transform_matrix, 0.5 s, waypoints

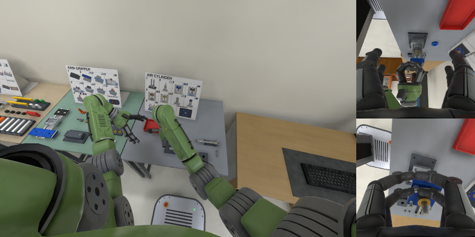R 430 123 149, 0 0 -100, 97 26 0, 0, tips 18 -8 130, 18 5 130, -18 12 130, -18 -12 131. L 449 281 201, 0 -65 -76, 100 0 0, 126, tips 18 74 147, 18 -74 147, -18 -74 147, -18 74 147. Base. Camera 106 13 833, 58 8 -81, 14 -99 0
right matrix: -0.261 0.965 0.003 0.430 0.965 0.261 0.004 0.123 0.003 0.004 -1.000 0.149; gripper: 0.000; thumb: 0.018 -0.008 0.130; index: 0.018 0.005 0.130; middle: -0.018 0.012 0.130; ring: -0.018 -0.012 0.131
left matrix: 0.001 1.000 -0.004 0.449 0.764 -0.003 -0.645 0.281 -0.645 -0.002 -0.764 0.201; gripper: 0.126; thumb: 0.018 0.074 0.147; index: 0.018 -0.074 0.147; middle: -0.018 -0.074 0.147; ring: -0.018 0.074 0.147
base: 0.000 0.000 0.000

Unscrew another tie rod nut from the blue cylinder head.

right matrix: -0.635 0.773 0.000 0.424 0.773 0.635 0.004 0.119 0.003 0.002 -1.000 0.149; thumb: 0.018 -0.003 0.128; index: 0.018 -0.002 0.126; middle: -0.018 0.002 0.126; ring: -0.018 -0.002 0.126
left matrix: 0.001 1.000 -0.004 0.449 0.764 -0.003 -0.646 0.281 -0.646 -0.002 -0.764 0.201
